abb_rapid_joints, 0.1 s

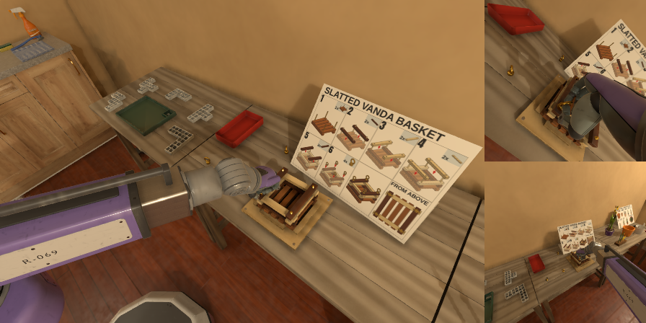R joints 32 78 63 23 -47 -39, 610 -271 879, -1 1 -100, 100 -7 -2, 0, tips 16 40 102, 20 55 102, 6 36 86, -9 32 78, -18 32 70. Torso joints 697. Base. Camera 262 -527 1485, 51 45 -73, 54 -83 -14
MoveAbsJ [31.9,77.6,63.1,22.7,-47.3,-38.9], vmax, fine, tool0;
g_MoveTo 0.0;
Set_thumb [16.5,39.8,102.2];
Set_index [19.5,55.3,102.0];
Set_middle [6.3,36.1,86.5];
Set_ring [-8.8,31.6,78.2];
Set_little [-18.2,32.2,69.9];
Set_torso [697.1];
Set_base [0.0,0.0,0.0];

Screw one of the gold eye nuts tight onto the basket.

MoveAbsJ [27.0,77.0,43.1,-0.8,-40.4,1.3], vmax, fine, tool0;
g_MoveTo 0.2;
Set_thumb [18.5,36.8,105.2];
Set_index [18.6,60.1,104.8];
Set_middle [6.3,36.2,86.6];
Set_ring [-8.8,30.8,77.7];
Set_little [-18.0,32.6,70.8];
Set_base [-0.1,0.0,0.0];
